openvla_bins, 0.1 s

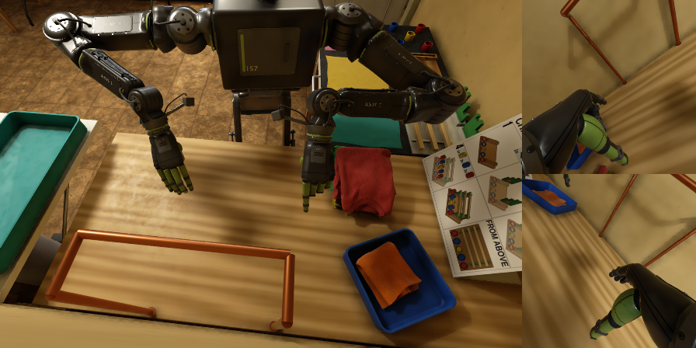R -225 -5 772, 11 56 82, 33 76 -56, 96, tips 15 -12 123, 22 106 124, 4 106 125, -13 107 122, -28 104 102. L 117 40 686, -1 63 78, 8 -78 63, 72, tips 15 12 123, 15 -106 124, 6 -44 74, -10 -40 66, -21 -39 60. Base. Camera 812, 0 -52 -86

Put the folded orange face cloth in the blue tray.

128 128 128 128 128 128 255 128 128 128 128 128 128 128 128 128 128 128 128 128 128 128 127 127 128 128 128 128 192 128 128 128 128 128 128 128 128 128 128 128 128 128 128 128 128 128 128
